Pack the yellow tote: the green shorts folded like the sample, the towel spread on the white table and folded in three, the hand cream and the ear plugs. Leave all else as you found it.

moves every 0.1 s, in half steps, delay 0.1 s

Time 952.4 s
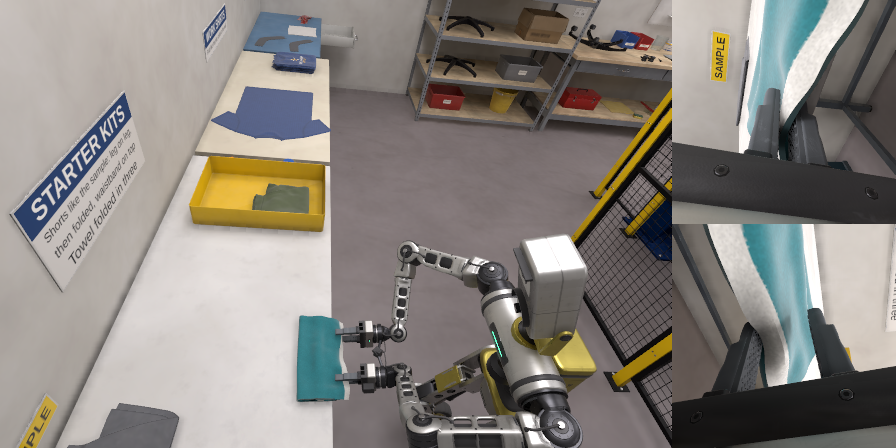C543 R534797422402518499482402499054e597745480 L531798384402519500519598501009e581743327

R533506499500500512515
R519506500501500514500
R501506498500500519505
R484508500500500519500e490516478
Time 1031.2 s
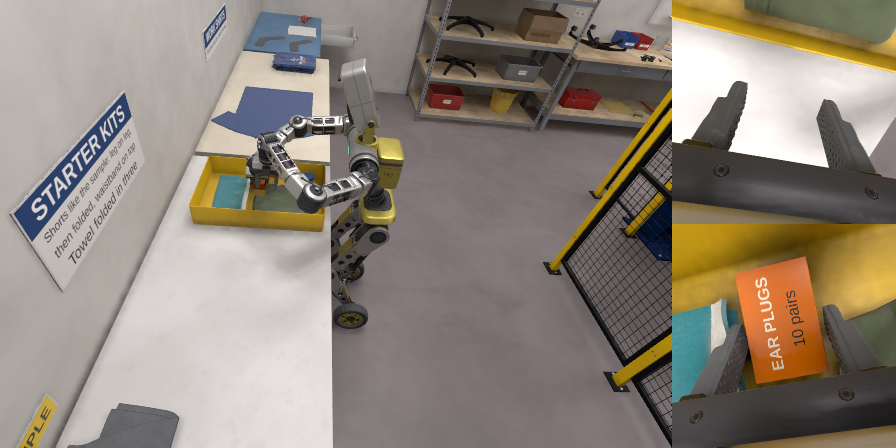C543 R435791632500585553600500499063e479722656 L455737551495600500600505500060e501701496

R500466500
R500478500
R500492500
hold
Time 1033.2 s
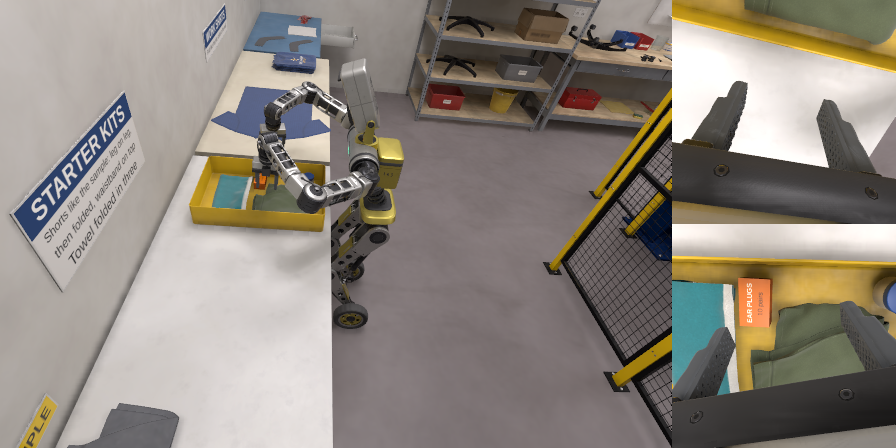C543 R454741637494598519595500531089e491694692 L455737551495600500600505500060e501701496

R556472523487480494500
R555478522489482495500
R547482519490486496500
R528490512493492496500
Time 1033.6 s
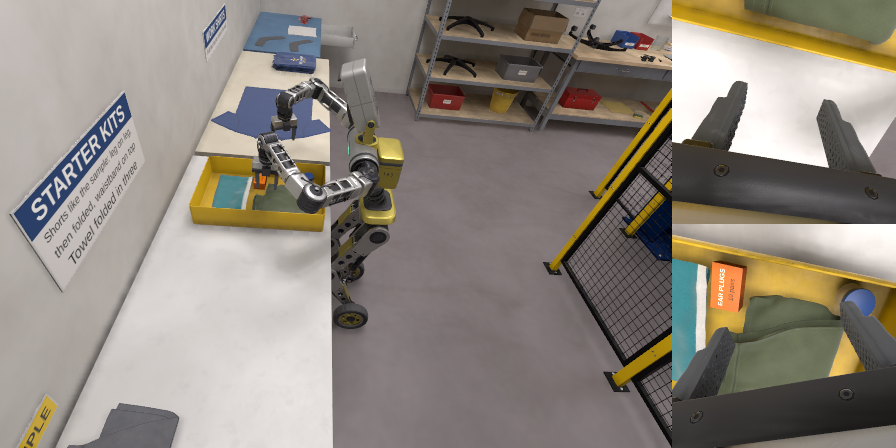C543 R465736643495599509589501545089e498694703 L455737551495600500600505500060e501701496

hold
hold
hold
hold
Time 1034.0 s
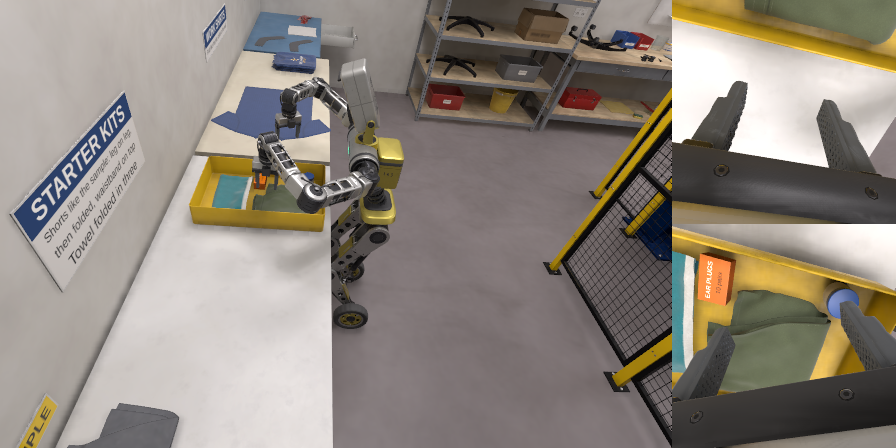C543 R468735644496600507588500547089e499694704 L455737551495600500600505500060e501701496

hold
hold
hold
hold
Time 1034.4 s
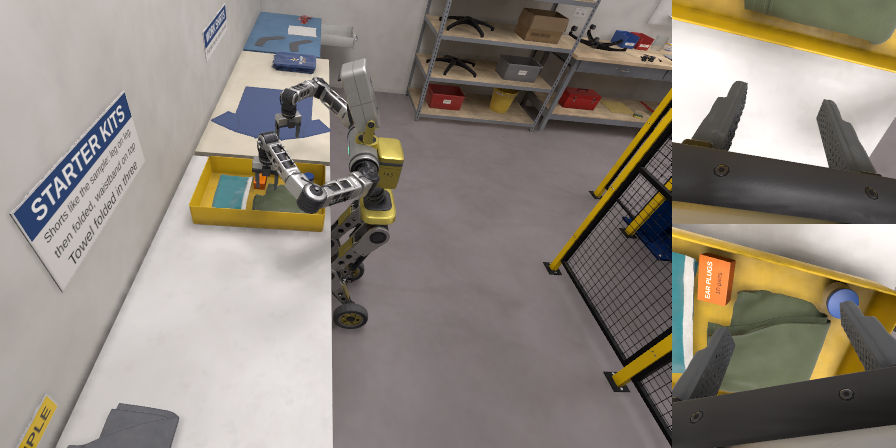C543 R468735644496600507588500547089e499694704 L455737551495600500600505500060e501701496

hold
hold
hold
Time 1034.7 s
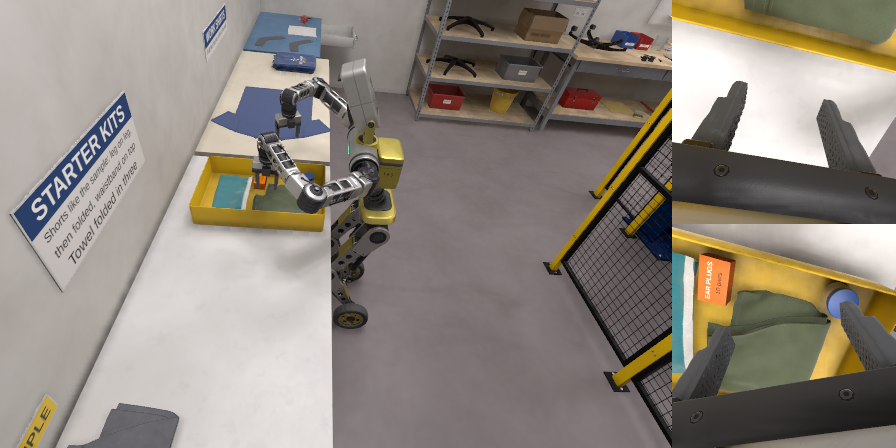C543 R468735644496600507588500547089e499694704 L455737551495600500600505500060e501701496

hold
hold
hold
hold
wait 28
done
